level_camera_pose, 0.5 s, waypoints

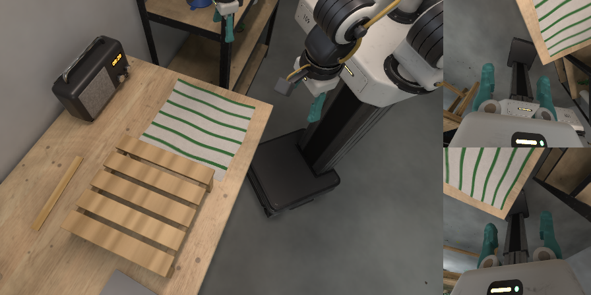R 20 502 636, 0 100 0, -38 0 92, 72. L 178 437 344, 0 100 0, -38 0 92, 72. Camera 771, 3 88 47, 100 -3 0
R505625409500600500462500592072 L544609336500600500462500592072

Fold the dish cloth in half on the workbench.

R502630410499600501468499595054 L543615340500600500468500595054
